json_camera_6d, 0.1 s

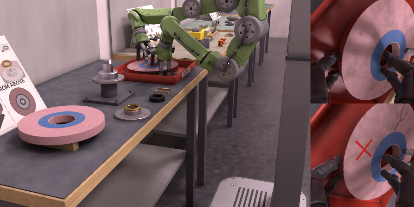R -43 -210 1832, 22 96 -18, 31 -24 -92, 77, tips 19 -45 147, 18 48 147, -18 48 147, -18 -46 147. L 18 -158 1682, -18 66 73, -33 -74 58, 76, tips 18 48 147, 18 -44 147, -18 -44 147, -18 48 147. Base. Camera 439, -2 -95 -33
{"right": {"position": [-0.043, -0.210, 1.832], "rotation": [0.927, -0.143, 0.346, 0.306, -0.241, -0.921], "gripper": 0.077, "thumb": [0.019, -0.045, 0.147], "index": [0.018, 0.048, 0.147], "middle": [-0.018, 0.048, 0.147], "ring": [-0.018, -0.046, 0.147]}, "left": {"position": [0.018, -0.158, 1.682], "rotation": [-0.926, 0.142, -0.349, -0.333, -0.741, 0.583], "gripper": 0.076, "thumb": [0.018, 0.048, 0.147], "index": [0.018, -0.044, 0.147], "middle": [-0.018, -0.044, 0.147], "ring": [-0.018, 0.048, 0.147]}, "base": [0.000, 0.000, 0.000]}

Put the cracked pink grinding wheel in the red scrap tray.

{"right": {"position": [-0.045, -0.212, 1.828], "rotation": [0.931, -0.134, 0.340, 0.306, -0.225, -0.925], "gripper": 0.062, "thumb": [0.019, -0.033, 0.146], "index": [0.018, 0.048, 0.147], "middle": [-0.018, 0.048, 0.147], "ring": [-0.018, -0.042, 0.146]}, "left": {"position": [0.019, -0.163, 1.682], "rotation": [-0.932, 0.130, -0.339, -0.319, -0.740, 0.592], "gripper": 0.062, "thumb": [0.018, 0.048, 0.147], "index": [0.018, -0.030, 0.146], "middle": [-0.018, -0.044, 0.148], "ring": [-0.018, 0.047, 0.147]}, "base": [0.000, 0.000, 0.000]}
